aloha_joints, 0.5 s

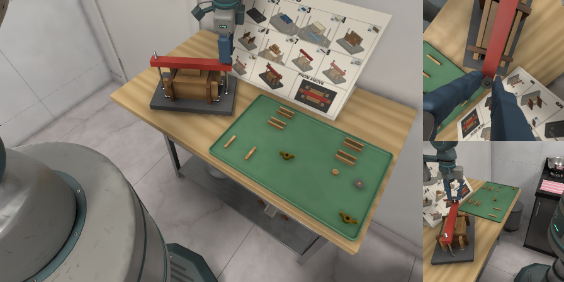R joints 4 49 95 5 31 66, 645 -35 972, 10 3 -99, 96 27 11, 23. Torso joints 334. Camera 47 -293 1412, 53 29 -80, 43 -90 -5
[0.074, 0.851, 1.650, 0.083, 0.539, 1.149, 0.26, 0.334]

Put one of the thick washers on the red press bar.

[0.074, 0.855, 1.649, 0.083, 0.535, 1.148, 0.24, 0.334]
